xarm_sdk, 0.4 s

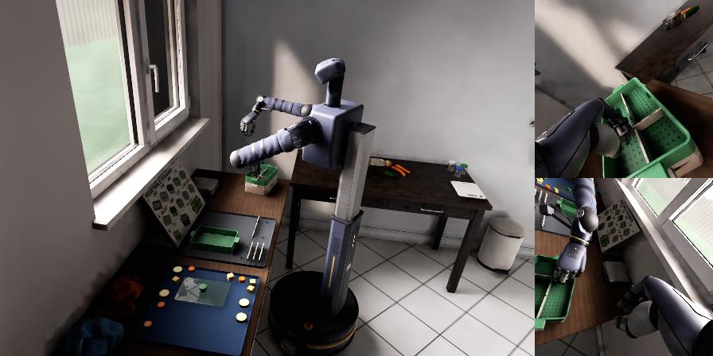R 681 -166 289, 0 0 -100, 22 98 0, 14, tips 15 32 125, 21 61 125, 4 61 126, -12 62 122, -28 63 109. L 523 -54 97, 0 -18 -98, -24 95 -17, 0, tips 16 -42 122, 23 -56 125, 6 -56 124, -10 -43 57, -21 -39 53. Base. Camera -734 1555 1119, 53 -72 -45, -79 -61 5
right.set_servo_cartesian([680.7, -165.5, 288.7, 179.9, -0.1, 167.2])
right.set_gripper_position(121)
right.move_thumb(15.2, 32.4, 124.5)
right.move_index(21.0, 60.9, 124.8)
right.move_middle(4.0, 61.2, 125.5)
right.move_ring(-12.5, 61.5, 121.8)
right.move_little(-27.6, 63.2, 109.5)
left.set_servo_cartesian([522.5, -54.3, 96.6, -170.1, -2.2, -166.1])
left.set_gripper_position(0)
left.move_thumb(15.7, -41.7, 122.2)
left.move_index(22.7, -56.0, 124.6)
left.move_middle(6.0, -55.5, 124.2)
left.move_ring(-10.1, -42.8, 56.6)
left.move_little(-20.8, -39.2, 53.2)
base.move(0.0, 0.0, 0.0)

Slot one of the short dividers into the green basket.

right.set_servo_cartesian([680.9, -165.7, 288.6, 180.0, -0.1, 167.2])
right.set_gripper_position(118)
right.move_thumb(15.1, 32.8, 124.0)
right.move_index(21.0, 61.0, 124.8)
right.move_middle(4.0, 61.4, 125.5)
right.move_ring(-12.5, 61.5, 121.9)
right.move_little(-27.5, 63.2, 109.5)
left.set_servo_cartesian([522.7, -54.1, 95.6, -170.2, -2.2, -166.1])
left.set_gripper_position(33)
left.move_thumb(15.7, -38.5, 122.3)
left.move_index(22.8, -59.4, 124.6)
left.move_middle(6.2, -58.8, 124.0)
left.move_ring(-10.5, -42.4, 55.9)
left.move_little(-20.9, -39.1, 53.8)
